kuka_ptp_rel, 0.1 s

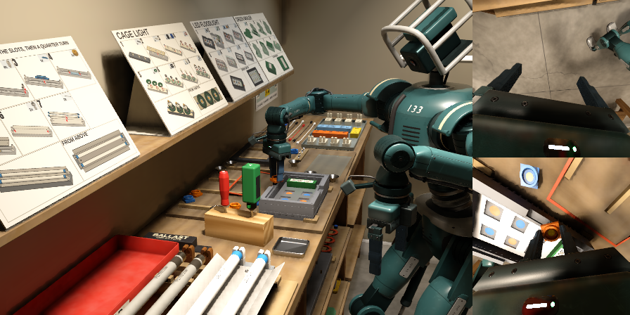R joints 80 61 -82 110 -95 91 32, 429 -278 89, 0 0 -100, 29 -96 0, 34. L joints 71 80 -56 89 -94 106 -42, 406 517 183, -1 0 -100, -75 -66 0, 110. Torso joints 405. Base. Camera 854 1396 675, -16 -94 -29, -98 18 -2

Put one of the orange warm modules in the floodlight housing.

R: GRIP(0.0)
